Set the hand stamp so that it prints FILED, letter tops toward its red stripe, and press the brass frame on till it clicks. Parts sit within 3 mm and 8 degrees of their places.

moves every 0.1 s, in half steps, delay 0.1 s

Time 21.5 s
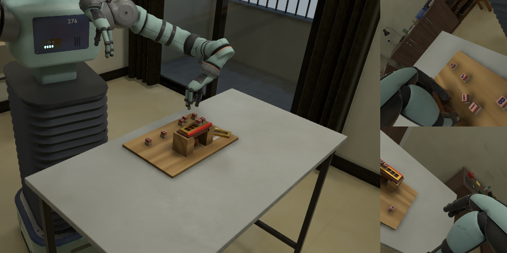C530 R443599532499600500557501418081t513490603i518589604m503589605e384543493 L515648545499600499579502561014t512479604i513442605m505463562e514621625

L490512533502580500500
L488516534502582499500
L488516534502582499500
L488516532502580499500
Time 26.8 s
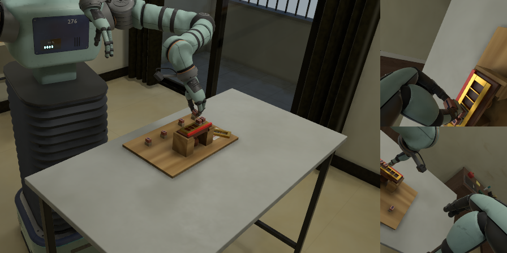C530 R443599532499600500557501418081t513490603i518589604m503589605e384543493 L518643520506593535427480566005t513473604i513449605m506462553e519593592

L496516499
L498508501
L498500501
hold
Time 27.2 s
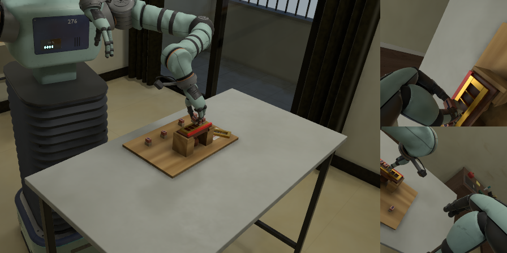C530 R443598532499600500557501418081t513490603i518589604m503589605e384543493 L518646520505593535425480563005t513473604i513449605m506462553e518594591

hold
L498502501501500496500
L498508501502498492500
L498508501
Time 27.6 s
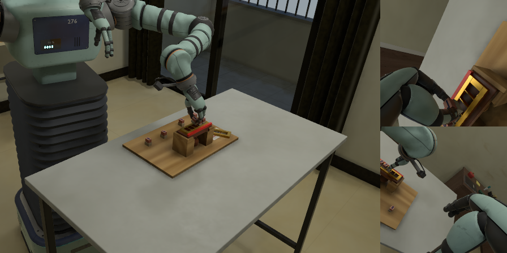C530 R443598532499600500557501418081t513490603i518589604m503589605e384543493 L518647520508593536424482563005t513473604i513449605m506462553e518595591

L498506501
L498502500
L497498495
L497498495498500500500
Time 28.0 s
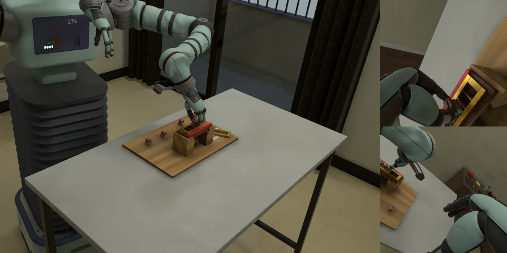C530 R443598532499600500557501418081t513490603i518589604m503589605e384543493 L518649520508593536424482563005t513473604i513449605m506462553e518596590

L497498497492500500500
L497498503479500501500
L497500512467500502500
L501502515463500501500
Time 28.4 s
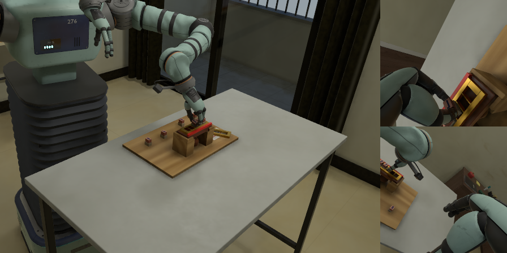C530 R443598532499600500557501418081t513490603i518589604m503589605e384543493 L518649520507597522424491565005t513473604i513449605m506462553e519597597

L501504513465500502500
L497504512470500503500
L496502509477500503500
L497500505487500501500
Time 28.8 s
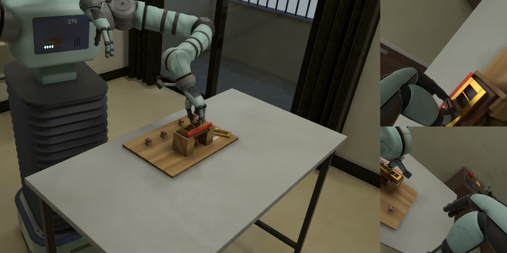C530 R443598532499600500557501418081t513490603i518589604m503589605e384543493 L518650521505600499424504565005t513473604i513449605m506462553e520599608

hold
hold
Lt502493498i501507498
L498496500t500498499i500502499
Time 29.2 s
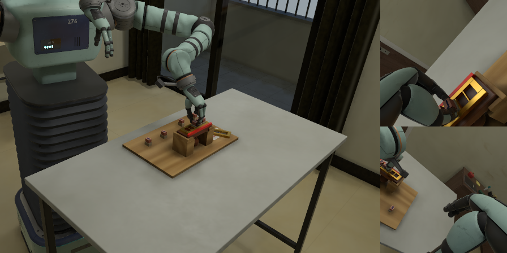C530 R443598532499600500557501418081t513490603i518589604m503589605e384543493 L518651522505600498424505565005t513473604i513448605m506462553e520599609

Lt500501500i500499500
Lt500501500i500499500
Lt500502500i500498500
Lt500502500i500498500
Lt500502500i500498500
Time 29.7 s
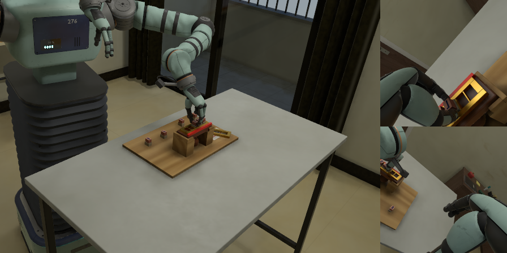C530 R443598532499600500557501418081t513490603i518589604m503589605e384543493 L518651521505600498424505565009t513475604i513446605m506462553e520599609

Lt500502500i500498500m500501502
L498494501t500502500i500498500m500500505
L498484501i500498500m500500505
L495472503500500498500t501502501m500500505
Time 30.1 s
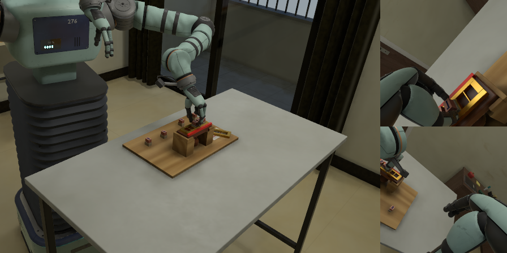C530 R443598532499600500557501418081t513490603i518589604m503589605e384543493 L518649522505600498424505565012t512477604i513444605m506462557e520598609

L490464516510498492500m500499503
L484464533522496485500t500501500m500500502
L477492554536494478500m500500502
L469526569548492470500
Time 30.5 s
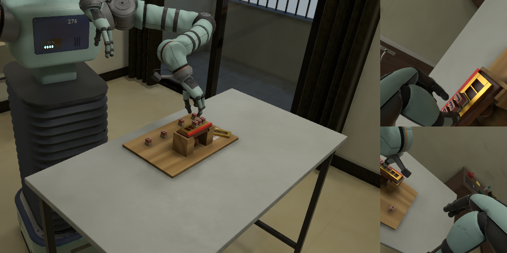C530 R443598532499600500557501418081t513490603i518589604m503589605e384543493 L516645529516598514423503564014t513479604i513443605m506462560e521594607

L472546565546492472500
L478554548536494478500m500500501
L487558528522496487500
L493554511
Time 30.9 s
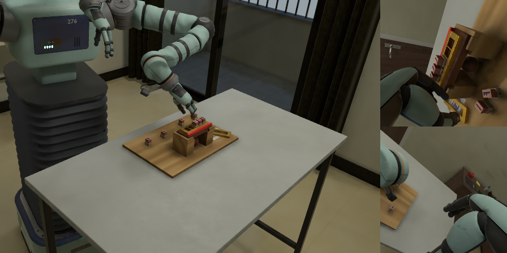C530 R443598532499600500557501418081t513490603i518589604m503589605e384543493 L512656541530587539421500561014t513479604i513443605m506463561e520599599

L497538503m500501501
L498522501
L496508501
hold
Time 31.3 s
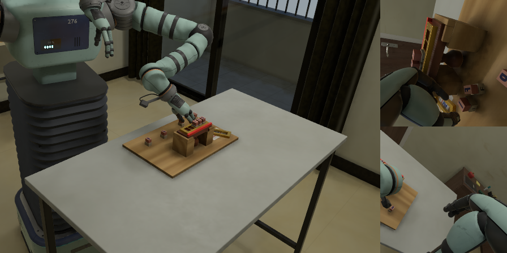C530 R443598532499600500557501418081t513490603i518589604m503589605e384543493 L512663541530587540420500560013t513479604i513443605m506463562e519603598

hold
hold
L500506500500498500500
L502514500
L500516500500498500500
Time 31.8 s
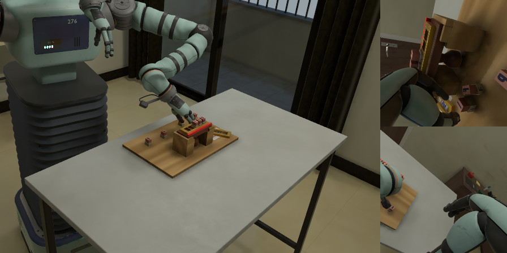C530 R443598532499600500557501418081t513490603i518589604m503589605e384543493 L512664541529587540420500560013t513479604i513443605m506464562e519604598

L498516500t500499500i500501500
L498514500t500496500i500503500
L498508500
L498502501i500503500
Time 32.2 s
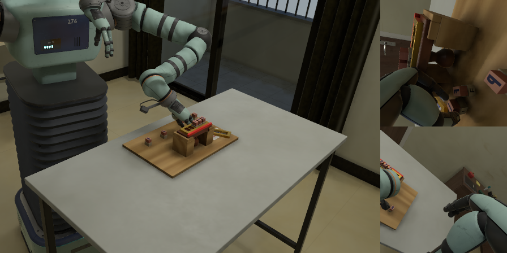C530 R443598532499600500557501418081t513490603i518589604m503589605e384543493 L513668541529587540420500559011t513477604i513444605m506464562e518606598

Lt500497500i500503500
Li500503500
Lt500497500i500503500
Lt500499500i500501500
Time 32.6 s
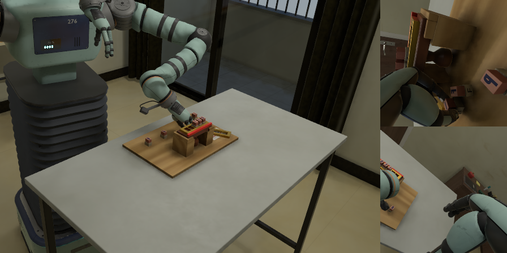C530 R443598532499600500557501418081t513490603i518589604m503589605e384543493 L513669541529587540420500559007t513475604i513447605m506464562e518606598

L498486501t500496499i500504499m500500499
L498474501t501492497i501508497m500500497
L496454499t501491497i502509497
L497434493502502499500t501490497i502510497m500500497
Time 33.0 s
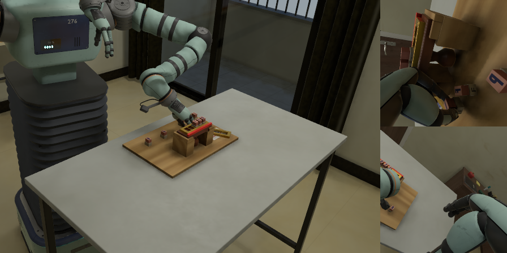C530 R443599532499600500557501418081t513490603i518589604m503589605e384543493 L513665541529587540419500559005t513473604i513449605m506463560e519603598

L499416479509502498500m500500497
L500406463515504497500
L500414440524508493500m500500497
L499432424531510491500
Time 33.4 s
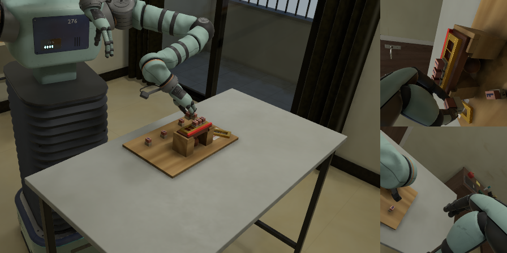C530 R443598532499600500557501418081t513490603i518589604m503589605e384543493 L513647535532583546421496562005t513473604i514449605m506463557e518592589

L499460418533510489500e461468403
L499488424529508490500m500500498e456480407
L500512447518506492500e466506436
L500530473509506496500
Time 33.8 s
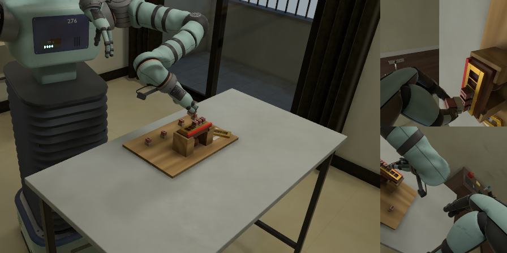C530 R443599532499600500557501418081t513490603i518589604m503589605e384543493 L514641519540568562424486564005t513473604i514449605m506463555e510588570

L500528492m500499498
L498518501
L497508503
hold
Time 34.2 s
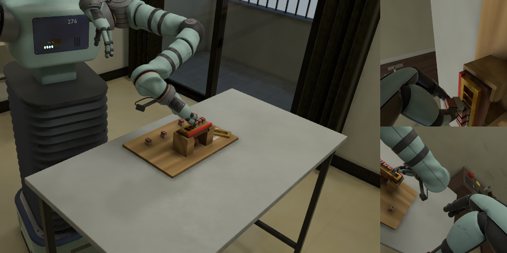C530 R443598532499600500557501418081t513490603i518589604m503589605e384543493 L515646516542566563426485565005t513473604i514449605m506462553e509592569

hold
hold
L501502502500496498500
L503508505502494499500
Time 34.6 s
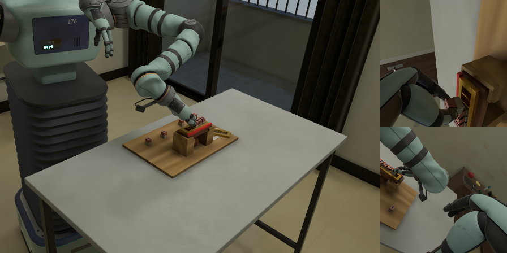C530 R443598532499600500557501418081t513490603i518589604m503589605e384543493 L515647516542566562426486565005t513473604i514449605m506462553e508592569

L501508504
L500506502
L499502498
L497498495
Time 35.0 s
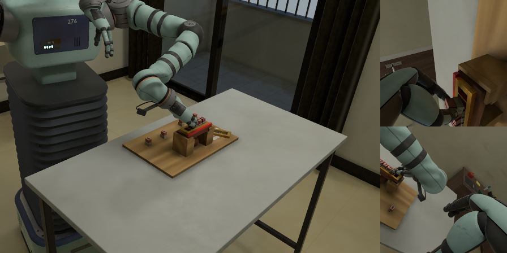C530 R443598532499600500557501418081t513490603i518589604m503589605e384543493 L515649517541565564424485563005t513473604i514449605m506462553e508593568

L497498495496500501500
L497498497489500502500
L499498504479500501500
L500498508469500501500
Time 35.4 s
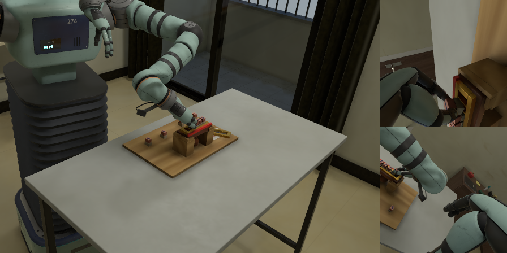C530 R443598532499600500557501418081t513490603i518589604m503589605e384543493 L515649516540569560424488564005t512473604i514449605m506462553e509594571

L499500512465500502500
L499502512465500502500
L499502512469500503500
L500502510477500503500
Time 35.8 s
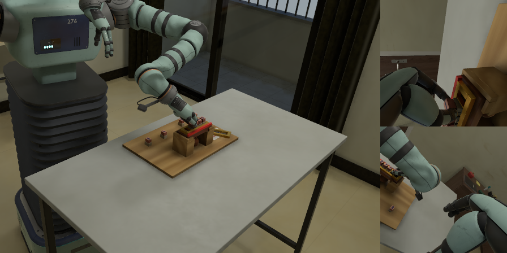C530 R443598532499600500557501418081t513490603i518589604m503589605e384543493 L515650517539583540424504565005t512473604i514449605m506462553e514595580

L499500506487500501500
hold
hold
Lt502493498i500506498
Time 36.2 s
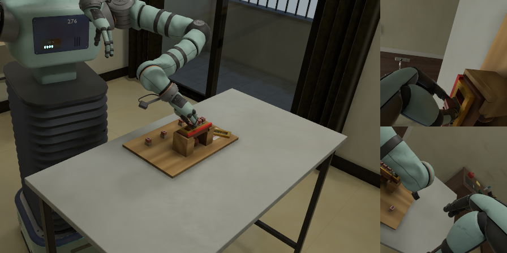C530 R443598532499600500557501418081t513490603i518589604m503589605e384543493 L515651518538586533424509565005t512473604i514449605m506462553e515596582

L498496501t501497499i500502499
Lt500501500i500499500
Li501499500
Lt500502500i501498500
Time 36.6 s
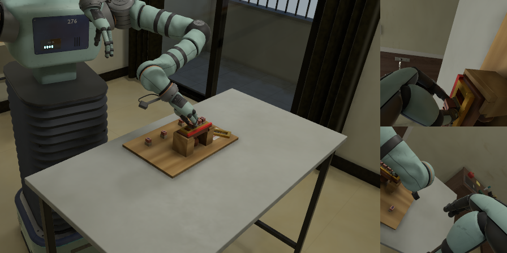C530 R443598532499600500557501418081t513490603i518589604m503589605e384543493 L515651518538586533424508565008t512475604i513447605m506462553e515595582

Lt500503500i500498500
Lt500503500i500498500e498514500
Li499497500m500501502e496546507
Lm500501506e493576513
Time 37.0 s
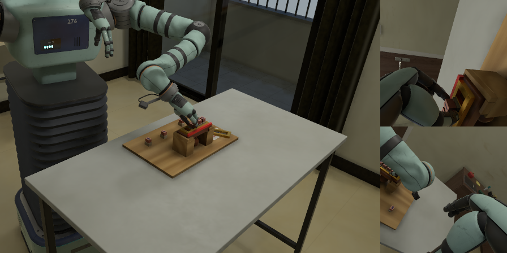C530 R443598532499600500557501418081t513490603i518589604m503589605e384543493 L515651518538586534424508565011t512478604i514445605m506463553e515600583

L498498501t500501500i499498500m499501507e484592515
Lm499501506e474598512
L498496501i500499500m500500504e465600508
Lm500500502e456598504
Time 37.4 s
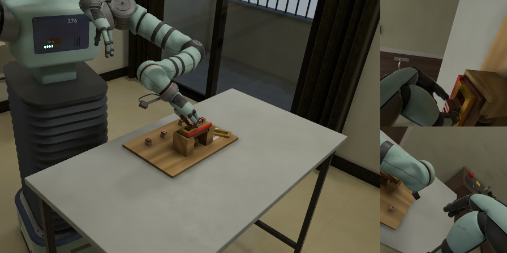C530 R443599532499600500557501418081t513490603i518589604m503589605e384543493 L516651518538586533424508565012t512478604i513443605m505464560e510620586

Lm500500502e449592500
Lm500499502e444582495
Le440572492
Le439562490
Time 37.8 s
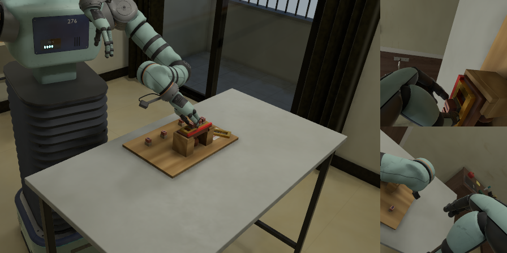C530 R443598532499600500557501418081t513490603i518589604m503589605e384543493 L516651518537587533424508565013t512478604i513442605m505463562e498638586

Le441552488
L496490501e456532486
L496476501
L494462507493490504500
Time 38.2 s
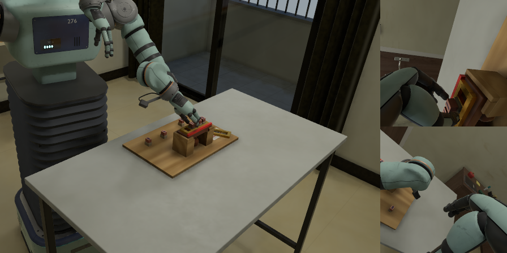C530 R443598532499600500557501418081t513490603i518589604m503589605e384543493 L515649518538586533424508565013t512478604i513442605m505463563e489646583

L492450519480474514500e438522459
L488462532468460521500e416530457
L486486544461452526500e416530472
L483506547455448524500e427530495
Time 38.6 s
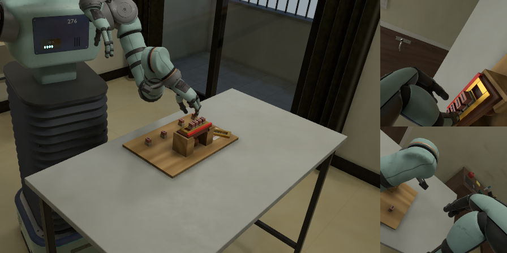C530 R443598532499600500557501418081t513490603i518589604m503589605e384543493 L513643524516597520409506540013t512478604i513442605m505463563e472652576

L483522547452446521500e440532519
L483538547451448515500
L483554545451450509500
L485560536462460505500e485540589
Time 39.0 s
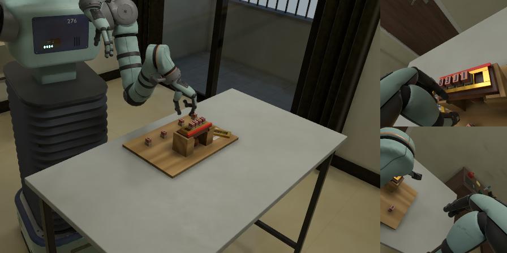C530 R443598532499600500557501418081t513490603i518589604m503589605e384543493 L509651533502599485400502500013t512478604i513442605m505463563e461661586

L488558524477474503500e502526581
L493546513487486501500
L497530503
L498516500
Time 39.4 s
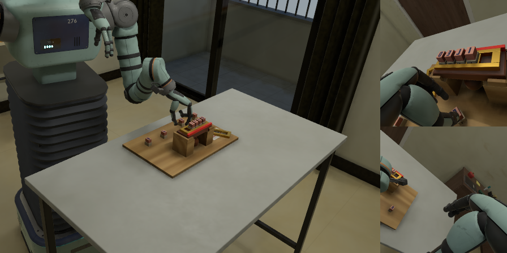C530 R443598532499600500557501418081t513490603i518589604m503589605e384543493 L508662536503596474401500487013t512478604i513442605m505463563e461665599

hold
hold
L498496501
L499504504
L501512506498498500500
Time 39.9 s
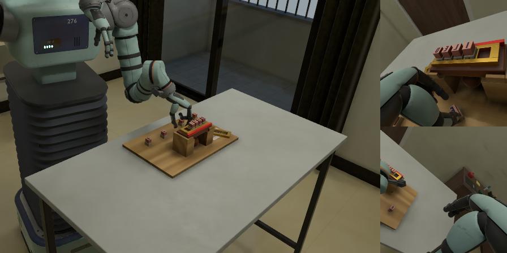C530 R443598532499600500557501418081t513490603i518589604m503589605e384543493 L508663536503596474401500488013t512478604i513442605m505463563e462665601

L501516504
L500518502t501499500i500501500
L500512502t501497500i500503500e513498515
L498506501e518498512
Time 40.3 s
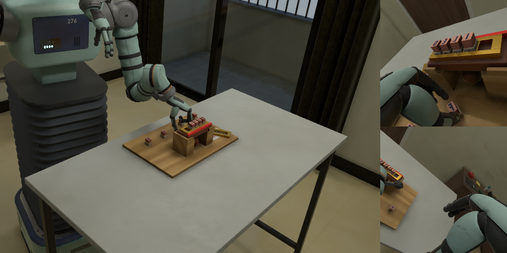C530 R443598532499600500557501418081t513490603i518589604m503589605e384543493 L508667536504596473401500487013t513478604i513443605m505463563e463665605

L498502501t500497500i500504500
Lt500497500i500504500
hold
Lt500497500i500504500
